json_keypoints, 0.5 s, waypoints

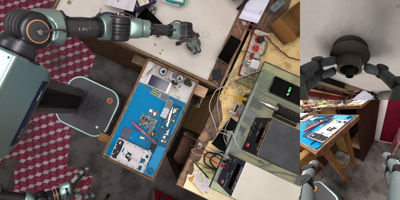R 346 -307 789, 68 54 -50, 56 -82 -14, 126, tips 0 -75 146, 12 74 147, -12 74 147. L 550 633 785, 33 27 -91, -63 77 0, 49, tips 0 34 130, 12 -32 131, -12 -32 131. Camera 484 167 1912, -3 6 -100, 91 42 0
{"right": {"points": [264.5, -371.9, 849.0, 305.1, -247.0, 799.1, 386.3, -366.9, 779.1], "thumb": [0.0, -74.9, 145.6], "index": [11.5, 73.6, 146.7], "middle": [-11.5, 73.6, 146.7]}, "left": {"points": [510.2, 601.2, 893.6, 527.9, 659.9, 784.9, 571.4, 606.9, 785.0], "thumb": [0.0, 33.5, 129.7], "index": [11.5, -31.9, 130.8], "middle": [-11.5, -32.4, 131.2]}}

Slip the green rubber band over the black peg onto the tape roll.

{"right": {"points": [264.4, -371.8, 848.9, 305.1, -246.9, 799.1, 386.3, -366.8, 779.1]}, "left": {"points": [513.7, 609.5, 935.6, 531.0, 668.2, 826.8, 574.6, 615.1, 826.8], "thumb": [0.0, 33.7, 129.6], "index": [11.5, -31.3, 130.8], "middle": [-11.5, -32.5, 131.2]}}
